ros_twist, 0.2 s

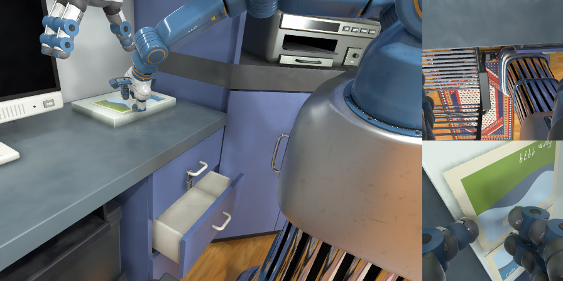R 686 15 854, 52 -19 -83, 78 -29 56, 24, tips 0 -24 116, 15 23 117, -16 22 118. L 502 271 1062, 0 0 -100, 0 -100 0, 115, tips 0 72 116, 15 -71 117, -15 -71 117. Camera 104 571 1125, 41 -79 -45, -86 -50 10

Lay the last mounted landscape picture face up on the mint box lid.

right_twist: {linear: {x: -0.046, y: 0.002, z: 0.014}, angular: {x: 0.00, y: 0.00, z: 0.00}}
right_gripper: {position: 0.024}
right_thumb: {thumb_x: 0.000, thumb_y: 0.000, thumb_z: 0.000}
right_index: {index_x: 0.000, index_y: 0.000, index_z: 0.000}
right_middle: {middle_x: 0.000, middle_y: 0.000, middle_z: 0.000}
left_twist: {linear: {x: 0.000, y: 0.000, z: 0.000}, angular: {x: 0.00, y: 0.00, z: 0.00}}
left_gripper: {position: 0.115}
left_thumb: {thumb_x: 0.000, thumb_y: 0.000, thumb_z: 0.000}
left_index: {index_x: 0.000, index_y: 0.000, index_z: 0.000}
left_middle: {middle_x: 0.000, middle_y: 0.000, middle_z: 0.000}
